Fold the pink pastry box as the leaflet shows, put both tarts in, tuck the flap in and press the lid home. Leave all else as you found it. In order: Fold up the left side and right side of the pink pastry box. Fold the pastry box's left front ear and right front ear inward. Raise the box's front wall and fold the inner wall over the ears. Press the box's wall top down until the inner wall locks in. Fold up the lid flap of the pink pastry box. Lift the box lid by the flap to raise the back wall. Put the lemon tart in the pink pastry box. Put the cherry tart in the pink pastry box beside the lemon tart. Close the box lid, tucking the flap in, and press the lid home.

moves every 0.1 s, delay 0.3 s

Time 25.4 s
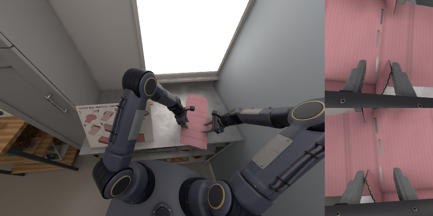C552 R576673338452587513528501596046e602559283 L547674346548587487476499403040e484561321 E512552

R506482494502493499500 L492482498502504500500
R508482497503489500500 L492481497503507500500
R508485500504484501500 L493483494504510501500
R510491505505479501500 L497489489506515504500
R511496508506474502500 L500494484508520506500
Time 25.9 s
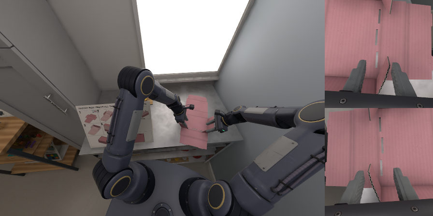C552 R579667337452587511517497599046e602556279 L544667346546588487469502405040e481556317 E512552

R512500510506471503500 L503498480510524507500
R513502511506469504500 L504501479512526508500
R512502511506468504500 L504502478512527508500
R512502511507468503500 L504502478512528508500
R512501511507468503500 L503502478512527508500
